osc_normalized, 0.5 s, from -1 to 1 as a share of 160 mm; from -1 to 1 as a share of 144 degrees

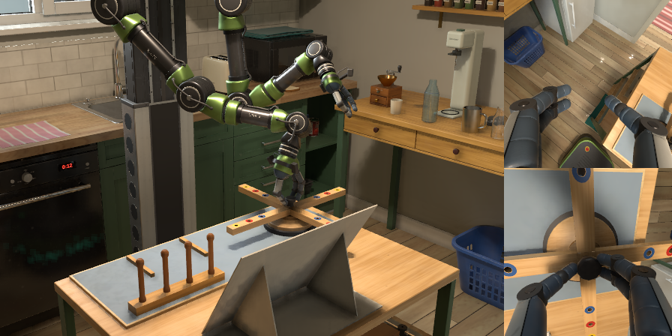R 560 121 104, -2 17 -99, -15 98 17, 27, tips 0 -23 144, 12 21 146, -12 22 147. L 447 464 313, 45 36 -82, 62 -78 0, 49, tips 0 34 145, 12 -33 147, -12 -32 146. Base. Camera 1964 -978 847, -78 53 -34, 56 83 0

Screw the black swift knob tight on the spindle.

[-0.012, 0.006, -0.003, 0.000, 0.002, -0.429, 0.81, 0.000, 0.000, 0.000, 0.000, 0.000, 0.000, 0.000, 0.000, 0.000, 0.000, 0.000, 0.000, 0.000, 0.000, 0.000, 0.22, 0.000, 0.000, 0.000, 0.000, 0.000, 0.000, 0.000, 0.000, 0.000, 0.000, 0.000, 0.000]
